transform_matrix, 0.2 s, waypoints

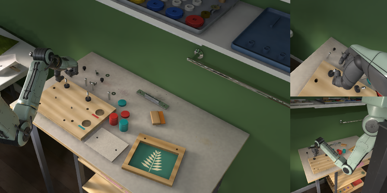R 535 353 88, 1 10 -100, 97 24 4, 15, tips 22 33 129, 23 80 131, 8 53 90, -13 49 79. Base. Camera 19 -813 1148, 48 54 -69, 77 -63 5
matrix: -0.244 0.970 0.014 0.535 0.966 0.241 0.095 0.353 0.089 0.037 -0.995 0.088; gripper: 0.015; thumb: 0.022 0.033 0.129; index: 0.023 0.080 0.131; middle: 0.008 0.053 0.090; ring: -0.013 0.049 0.079
base: 0.000 0.000 0.000

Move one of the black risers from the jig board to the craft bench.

matrix: -0.245 0.970 0.014 0.535 0.966 0.243 0.088 0.353 0.082 0.035 -0.996 0.059; gripper: 0.022; thumb: 0.022 0.028 0.129; index: 0.022 0.085 0.131; middle: 0.007 0.052 0.089
